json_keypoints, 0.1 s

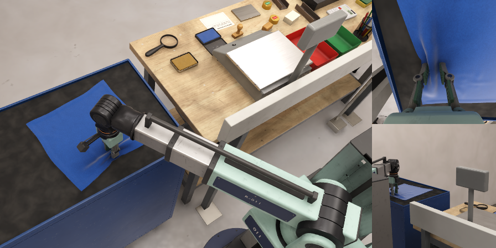R 390 -542 98, 0 0 -100, 18 -98 0, 26. Base. Camera 580 -17 1117, -38 -40 -83, -83 54 12
{"arm": {"points": [389.9, -542.6, 218.3, 385.9, -519.9, 98.4, 394.0, -564.9, 98.3]}, "base": [0.0, 0.0, 0.000]}

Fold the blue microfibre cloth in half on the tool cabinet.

{"arm": {"points": [390.2, -545.2, 215.4, 386.7, -523.8, 95.3, 394.5, -567.2, 95.4]}, "base": [0.1, 0.0, 0.000]}
